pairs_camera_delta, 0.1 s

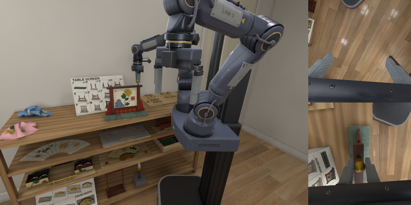R -121 -161 1145, -3 93 36, 43 34 -83, 22. L 56 -25 426, -3 93 36, 72 27 -64, 110. Base. Camera 544, 3 -93 -36

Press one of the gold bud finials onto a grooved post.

R: position x=+1 y=+0 z=+2 grip=-3 | L: position x=+0 y=+0 z=+0 rotation rx=-0.1 ry=+0.0 rz=+0.0 | base forward=+0 left=+0 turn_left=+0.0
